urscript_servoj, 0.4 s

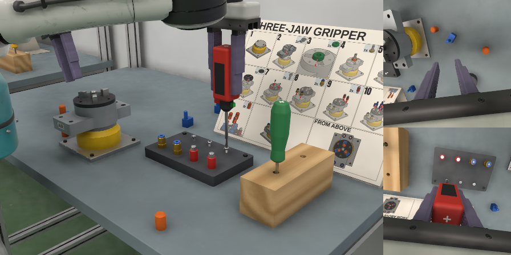R joints 94 29 -83 79 92 -100 36, 531 -157 169, 0 -1 -100, -25 97 -1, 42. L joints 79 88 -76 131 103 -76 56, 335 277 128, 9 -33 -94, -24 91 -35, 36. Torso joints 382. Base. Camera 53 -853 414, 46 81 -37, 86 -50 -3
servoj([1.6408, 0.5014, -1.4517, 1.3857, 1.6013, -1.7404, 0.6346]) # right
rq_move(171) # right
servoj([1.3858, 1.5422, -1.3259, 2.2837, 1.7999, -1.3244, 0.9758]) # left
rq_move(183) # left
set_torso([0.382])
set_base([0.000, 0.000, 0.0000])

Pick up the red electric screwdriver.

servoj([1.6341, 0.5031, -1.4541, 1.3873, 1.5989, -1.7334, 0.6348]) # right
rq_move(192) # right
servoj([1.3861, 1.5404, -1.3256, 2.2822, 1.7997, -1.3253, 0.9764]) # left
set_base([0.000, 0.000, 0.0001])
